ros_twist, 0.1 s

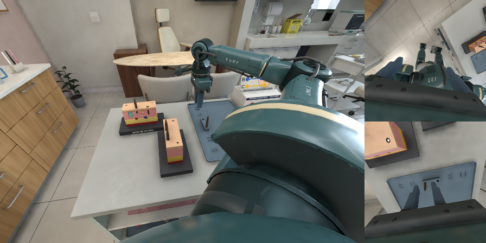R 352 -524 1042, 0 0 -100, 75 -66 0, 30. L 257 131 1387, 0 0 -100, 0 -100 0, 110. Base. Head -52 40. Camera 82 -67 1376, 47 -60 -64, -79 -62 0

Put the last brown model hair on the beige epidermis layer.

right_twist: {linear: {x: -0.081, y: -0.054, z: -0.069}, angular: {x: 0.00, y: 0.00, z: 0.00}}
right_gripper: {position: 0.030}
left_twist: {linear: {x: 0.000, y: 0.000, z: 0.000}, angular: {x: 0.00, y: 0.00, z: 0.00}}
left_gripper: {position: 0.110}
cmd_vel: {linear: {x: 0.000, y: 0.000}, angular: {z: 0.00}}
head: {pan: 0.00, tilt: 0.00}
